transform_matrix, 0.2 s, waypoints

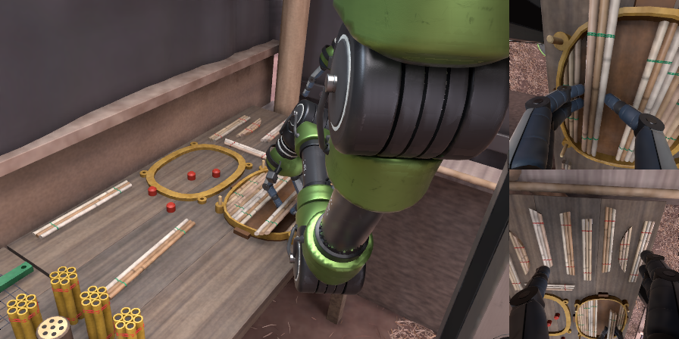R 362 -639 162, 0 0 -100, -100 0 0, 126, tips 0 -75 146, 12 74 147, -12 74 147. L 324 -238 39, -15 0 -99, 98 -10 -15, 27, tips 0 23 145, 12 -21 146, -12 -21 147. Base. Camera 52 601 675, 34 -78 -53, -90 -43 5
right matrix: -0.003 -1.000 0.000 0.362 -1.000 0.003 0.002 -0.639 -0.002 0.000 -1.000 0.162; gripper: 0.126; thumb: 0.000 -0.075 0.146; index: 0.012 0.074 0.147; middle: -0.012 0.074 0.147
left matrix: 0.100 0.983 -0.153 0.324 0.995 -0.102 0.000 -0.238 -0.016 -0.152 -0.988 0.039; gripper: 0.027; thumb: 0.000 0.023 0.145; index: 0.012 -0.021 0.146; middle: -0.012 -0.021 0.147
base: 0.000 0.000 0.000

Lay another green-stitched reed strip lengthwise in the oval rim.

left matrix: 0.100 0.978 -0.181 0.316 0.995 -0.101 0.000 -0.263 -0.018 -0.180 -0.984 0.038; gripper: 0.023; thumb: 0.000 0.021 0.145; index: 0.012 -0.019 0.146; middle: -0.012 -0.020 0.146
